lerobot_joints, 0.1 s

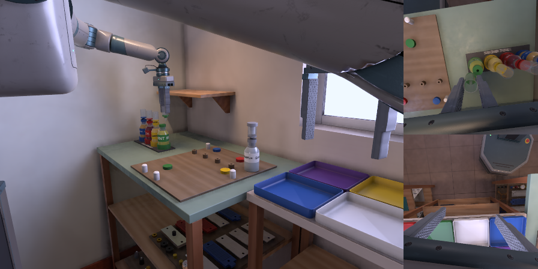R joints 54 51 -47 114 -105 111 -128, 541 -324 252, 0 0 -100, 0 100 0, 128. L joints 98 80 -112 96 90 -75 28, 505 599 206, 0 0 -100, -21 98 0, 32. Torso joints 834. Base. Camera 133 -619 374, 41 88 -23, 90 -43 -3
{"right_j1.pos": 54.4, "right_j2.pos": 50.9, "right_j3.pos": -46.8, "right_j4.pos": 114.3, "right_j5.pos": -105.0, "right_j6.pos": 110.9, "right_j7.pos": -127.8, "right_grip.pos": 100, "left_j1.pos": 97.5, "left_j2.pos": 79.6, "left_j3.pos": -112.0, "left_j4.pos": 95.6, "left_j5.pos": 89.9, "left_j6.pos": -75.0, "left_j7.pos": 27.9, "left_grip.pos": 25, "t1.pos": 834.0, "forward.pos": 0.0, "left.pos": 0.0, "turn_left.pos": 0.0}

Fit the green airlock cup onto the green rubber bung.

{"right_j1.pos": 54.4, "right_j2.pos": 50.8, "right_j3.pos": -46.8, "right_j4.pos": 114.2, "right_j5.pos": -105.0, "right_j6.pos": 110.9, "right_j7.pos": -127.8, "right_grip.pos": 100, "left_j1.pos": 96.7, "left_j2.pos": 81.2, "left_j3.pos": -111.8, "left_j4.pos": 93.9, "left_j5.pos": 89.6, "left_j6.pos": -74.7, "left_j7.pos": 24.8, "left_grip.pos": 21, "t1.pos": 834.1, "forward.pos": 0.0, "left.pos": 0.0, "turn_left.pos": 0.0}
